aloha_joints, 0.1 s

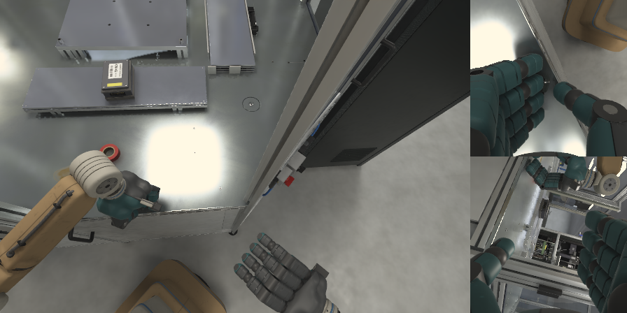R joints 16 12 65 98 -89 -114, 474 -57 134, 1 100 -8, -24 8 97, 95, tips 0 -62 181, 43 58 184, 14 58 184, -14 58 184, -43 58 184. L joints -2 12 110 14 -110 25, 354 301 28, -4 -1 -100, -94 -35 4, 13, tips 0 20 180, 43 -18 183, 14 -18 183, -14 -18 183, -43 -18 183. Torso joints 725. Camera 399 15 745, 36 21 -91, 64 -77 8
[-0.029, 0.218, 1.927, 0.245, -1.924, 0.431, 0.08, 0.000, 0.020, 0.180, 0.043, -0.018, 0.183, 0.014, -0.018, 0.183, -0.014, -0.018, 0.183, -0.043, -0.018, 0.183, 0.271, 0.213, 1.134, 1.707, -1.559, -1.989, 0.61, 0.000, -0.062, 0.181, 0.043, 0.058, 0.184, 0.014, 0.058, 0.184, -0.014, 0.058, 0.184, -0.043, 0.058, 0.184, 0.725]

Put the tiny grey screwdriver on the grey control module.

[-0.068, 0.194, 1.967, 0.209, -1.903, 0.398, 0.09, 0.000, 0.022, 0.180, 0.043, -0.019, 0.183, 0.014, -0.019, 0.183, -0.014, -0.019, 0.183, -0.043, -0.019, 0.183, 0.270, 0.213, 1.135, 1.707, -1.559, -1.989, 0.61, 0.000, -0.062, 0.181, 0.043, 0.059, 0.184, 0.014, 0.059, 0.184, -0.014, 0.059, 0.184, -0.043, 0.059, 0.184, 0.725]
